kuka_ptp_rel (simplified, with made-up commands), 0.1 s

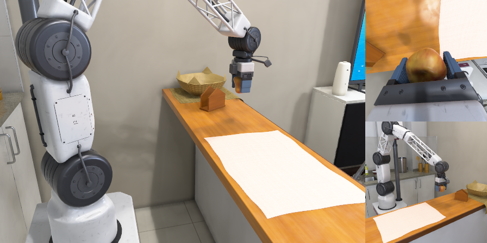R joints -26 -2 23 105 0 55 26, 643 299 182, -1 -1 -100, 0 -100 1, 71. Camera 125 -786 504, 23 90 -37, 97 -25 0

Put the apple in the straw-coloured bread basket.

PTP_REL {A1 -1.66, A2 0.95, A3 -0.17, A4 -1.10, A5 0.01, A6 0.32, A7 1.65}
GRIP(66.2)
